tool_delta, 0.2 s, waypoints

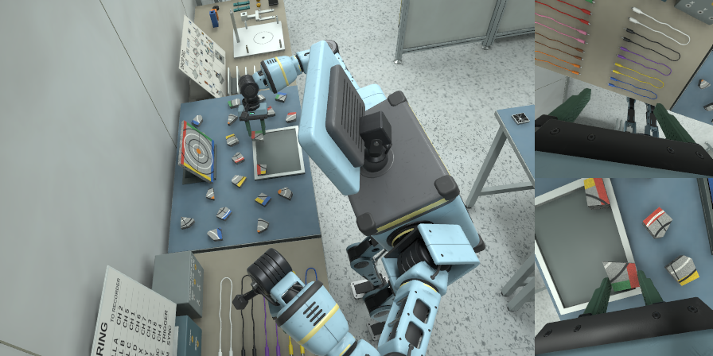R -231 1236 1128, 0 97 -24, -100 0 2, 46. L -112 985 330, 1 100 0, -19 0 98, 110. Base. Camera 2158, -12 80 58, 99 15 0

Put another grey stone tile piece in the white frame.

R482491501502500492490 L500500500 B500500500
